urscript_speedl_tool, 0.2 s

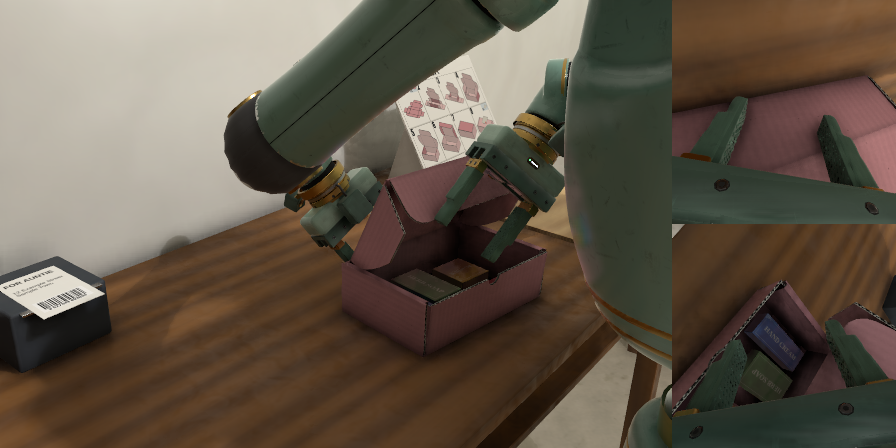R 158 331 770, -59 74 -32, -75 -65 -12, 70. L 68 419 888, 62 79 -4, 67 -50 56, 63. Base. Camera 463, 0 38 92, 100 0 0

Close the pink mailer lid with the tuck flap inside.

speedl(in_tool([0.000, 0.000, 0.000, 0.00, 0.00, 0.00]), a=5) # right
rq_move(93) # right
speedl(in_tool([-0.020, 0.021, -0.065, -0.01, 0.03, -0.03]), a=5) # left
rq_move(149) # left
set_base([0.000, 0.000, 0.00])
